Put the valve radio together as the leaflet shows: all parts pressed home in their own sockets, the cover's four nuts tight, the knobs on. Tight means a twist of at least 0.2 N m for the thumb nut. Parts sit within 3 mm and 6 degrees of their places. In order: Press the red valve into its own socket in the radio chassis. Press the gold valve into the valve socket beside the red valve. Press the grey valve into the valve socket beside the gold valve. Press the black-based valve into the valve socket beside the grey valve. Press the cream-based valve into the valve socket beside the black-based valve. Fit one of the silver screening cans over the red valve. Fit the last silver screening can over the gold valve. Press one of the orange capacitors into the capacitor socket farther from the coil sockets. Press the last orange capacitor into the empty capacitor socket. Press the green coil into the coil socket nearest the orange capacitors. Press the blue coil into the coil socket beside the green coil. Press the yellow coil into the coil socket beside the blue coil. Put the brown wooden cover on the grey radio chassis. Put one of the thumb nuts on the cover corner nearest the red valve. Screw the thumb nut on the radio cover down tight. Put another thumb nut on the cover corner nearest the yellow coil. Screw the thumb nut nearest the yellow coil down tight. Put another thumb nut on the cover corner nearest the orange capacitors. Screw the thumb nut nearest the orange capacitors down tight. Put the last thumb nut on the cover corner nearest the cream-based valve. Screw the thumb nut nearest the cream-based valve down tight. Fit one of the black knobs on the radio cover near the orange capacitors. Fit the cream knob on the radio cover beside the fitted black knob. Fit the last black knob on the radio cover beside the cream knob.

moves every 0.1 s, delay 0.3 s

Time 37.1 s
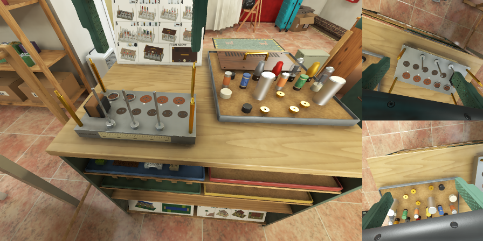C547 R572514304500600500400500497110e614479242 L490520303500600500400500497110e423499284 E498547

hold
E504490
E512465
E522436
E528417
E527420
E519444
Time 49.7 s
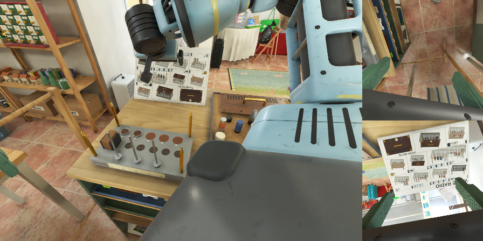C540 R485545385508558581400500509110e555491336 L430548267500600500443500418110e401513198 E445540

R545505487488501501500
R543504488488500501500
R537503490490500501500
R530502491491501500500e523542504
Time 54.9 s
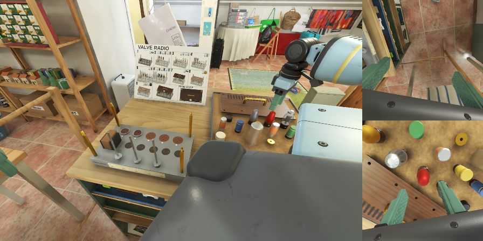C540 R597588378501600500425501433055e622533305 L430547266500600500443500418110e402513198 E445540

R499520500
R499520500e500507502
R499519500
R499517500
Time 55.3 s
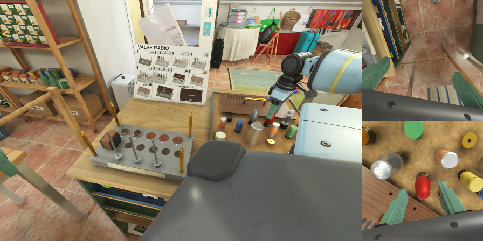C540 R597603382500600500425500433055e622539310 L430551272500600500443500418110e401517203 E445540

R500511499
hold
R500500500
R500500500500500500494
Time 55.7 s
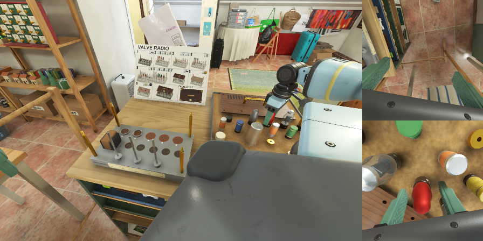C540 R597607377500600500425500433055e622537306 L430547267500600500443500418110e401513198 E445540

hold
R500500500500500500494
R500500500500500500494
R500500500500500500494
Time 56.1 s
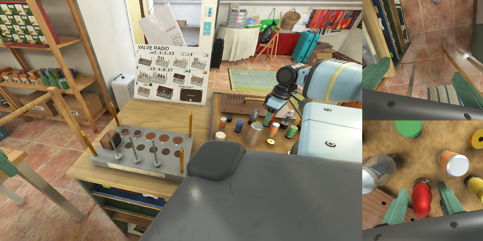C540 R597607377500600500425500433049e622537306 L430547267500600500443500418110e401513198 E445540

R500500500500500500494
R500500500500500500494
R500500500500500500494
R500500500500500500494
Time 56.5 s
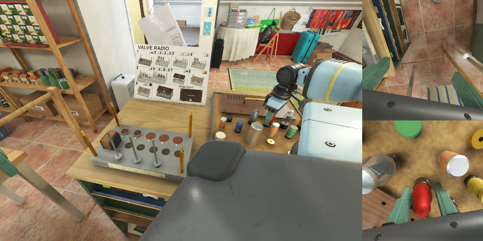C540 R597607377500600500425500433037e622537306 L430547267500600500443500418110e401513198 E445540

R500500500500500500494
hold
hold
hold
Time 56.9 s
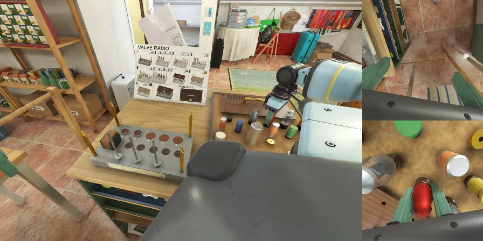C540 R597607377500600500425500433030e622537306 L430547267500600500443500418110e401513198 E445540

hold
R500492500
R501482500
R501474500
R500468499e501496496 L501501501501501500500
R499462499 L504508506505505502500
R499457499 L507515512509510505500
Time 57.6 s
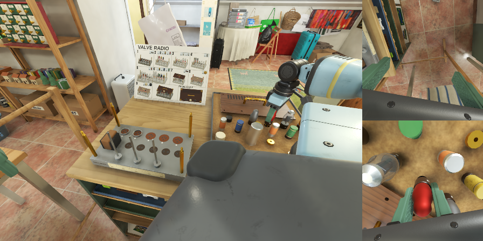C540 R597606382500600500425500433030e622540311 L430551272500600500443500418110e401517203 E445540

R495453498 L508517514510513506500
R488452497e498491504 L510516515511513506500
R476458497 L511516515511513505500
R465467497e492487512 L512516515511513505500
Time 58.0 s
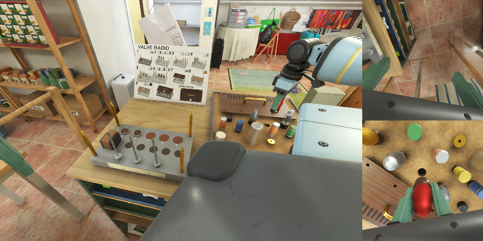C540 R597589382500600500425500433030e623537309 L432555275496599509435504424110e401519203 E445540

R456481497e489484514 L511517515511513506500
R450491496500500500500 L511515515511513506500
R448496495 L511514516511513505500
R449498494 L512514516511513505500
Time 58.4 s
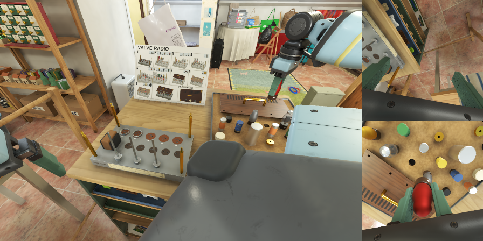C540 R585569375500600500425500433030e620529307 L437559276491596526421509440110e399519199 E445540

R448499494 L512514516512513506500
R447500494500501501500 L512514515512514506500
R448500495 L512515515511514505500
R449500495 L512515516511513505500
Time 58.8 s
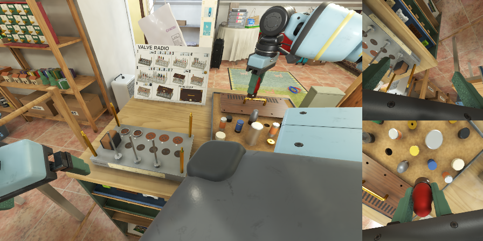C540 R563567373500600501425501434030e615526316 L442564283490590543410510458110e399524200 E445540

R450499496 L513515517511513506500
R451499496 L514516517511513506500
R450499496 L513516516511513505500e499516503
R449500495500501500500e455528534 L512516514511513505500
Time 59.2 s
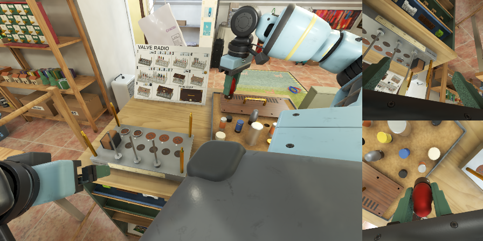C540 R541567371500600501425500434030e606530329 L447571290493580559403508478110e398531201 E445540

R452498495e454523529 L511514512510512505500
R455497495e457513522 L511512511510511505500
R455498495e457505518 L512514511510511504500
R452499494e456501516 L512513512510512505500
